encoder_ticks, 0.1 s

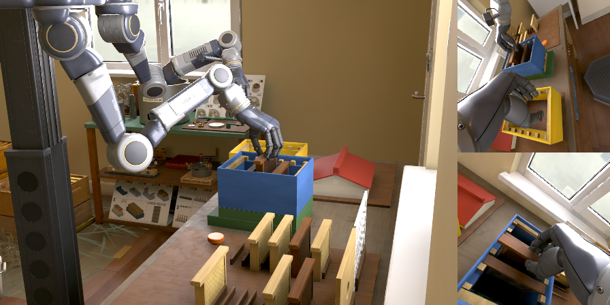R joints -12 27 -26 91 -17 -87 52, 524 -12 196, 7 8 -99, 96 -26 5, 15, tips 15 31 124, 20 61 126, 5 61 125, -12 60 121, -27 58 110. L joints 75 49 -62 92 84 -102 -69, 405 312 242, 0 -1 -100, -22 98 -1, 29, tips 15 -25 124, 21 -69 126, 4 -69 126, -12 -69 121, -28 -71 109. Torso joints 727. Base. Camera 550 -1387 605, -9 95 -28, 100 9 -2
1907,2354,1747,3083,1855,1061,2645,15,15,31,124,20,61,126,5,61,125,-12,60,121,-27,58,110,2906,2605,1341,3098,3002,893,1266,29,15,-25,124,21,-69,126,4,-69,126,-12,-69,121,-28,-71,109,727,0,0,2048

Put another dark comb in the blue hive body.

1910,2342,1746,3075,1849,1081,2650,1,15,45,120,20,52,123,4,59,125,-12,58,121,-27,58,110,2906,2605,1341,3098,3001,893,1266,29,15,-25,124,21,-69,126,4,-69,126,-12,-69,122,-28,-71,109,727,0,0,2048
